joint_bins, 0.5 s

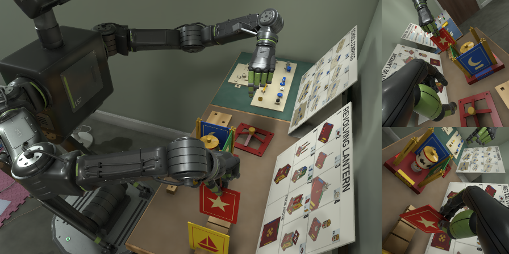R joints 97 34 -81 53 118 -79 -75, 623 -202 959, 23 1 -97, 0 100 1, 0, tips 15 40 124, 24 53 125, 6 53 125, -10 43 56, -22 42 51. L joints 86 27 -47 42 103 -98 -66, 602 190 980, 1 -21 -98, -7 98 -21, 22, tips 15 -21 124, 15 -73 125, 7 -43 74, -10 -40 66, -22 -39 59. Torso joints 293. Base. Camera 747 -643 1540, -30 70 -65, 92 38 -2

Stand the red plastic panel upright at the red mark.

140 135 134 147 125 127 159 0 128 128 128 128 128 128 128 128 128 128 128 128 128 128 128 128 128 128 128 128 128 128 59 128 128 128 128 128 128 128 128 128 128 128 128 128 128 128 128 128 128 128
